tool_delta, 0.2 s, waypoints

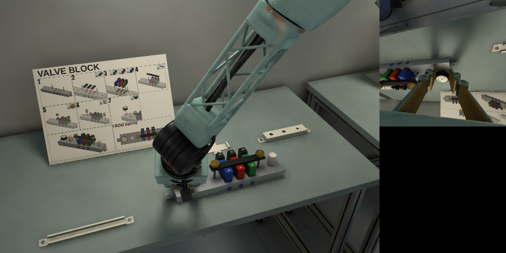R -13 764 800, 0 83 56, -100 1 -2, 40. Camera 823, 1 58 81, 100 -1 0

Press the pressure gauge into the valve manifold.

R500500501500500500515
